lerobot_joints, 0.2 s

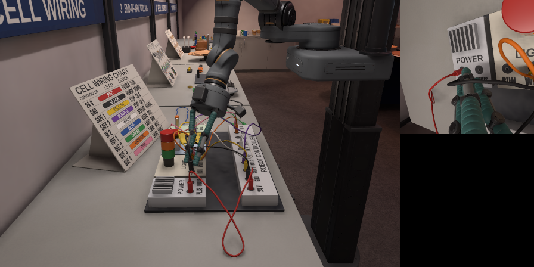R joints -2 -51 57 114 -4 -33 45, 500 432 102, 28 54 -79, 54 -77 -33, 16. Torso joints 858. Base. Camera 458 1173 475, 3 -93 -37, -100 -2 -2
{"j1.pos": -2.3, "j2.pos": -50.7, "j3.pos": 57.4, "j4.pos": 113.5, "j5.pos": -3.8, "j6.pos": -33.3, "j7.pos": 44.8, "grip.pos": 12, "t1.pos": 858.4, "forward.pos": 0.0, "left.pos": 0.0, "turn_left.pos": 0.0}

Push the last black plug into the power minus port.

{"j1.pos": -2.0, "j2.pos": -51.1, "j3.pos": 58.4, "j4.pos": 113.6, "j5.pos": -2.4, "j6.pos": -35.0, "j7.pos": 44.3, "grip.pos": 7, "t1.pos": 858.2, "forward.pos": 0.0, "left.pos": 0.0, "turn_left.pos": 0.0}
